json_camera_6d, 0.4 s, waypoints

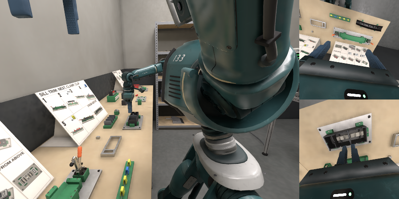R -122 69 878, 2 96 27, -3 27 -96, 13. L -161 -133 234, 2 96 27, -2 27 -96, 110. Base. Camera 386, -2 -96 -27
{"right": {"position": [-0.122, 0.069, 0.878], "rotation": [0.999, -0.015, -0.034, -0.029, 0.270, -0.962], "gripper": 0.013}, "left": {"position": [-0.161, -0.133, 0.234], "rotation": [0.999, -0.017, -0.028, -0.022, 0.269, -0.963], "gripper": 0.110}, "base": [0.000, 0.000, 0.000]}

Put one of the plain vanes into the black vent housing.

{"right": {"position": [-0.231, 0.068, 0.921], "rotation": [0.999, -0.014, -0.034, -0.029, 0.271, -0.962], "gripper": 0.013}, "left": {"position": [-0.162, -0.133, 0.234], "rotation": [0.999, -0.017, -0.028, -0.022, 0.269, -0.963], "gripper": 0.110}, "base": [0.000, 0.000, 0.000]}
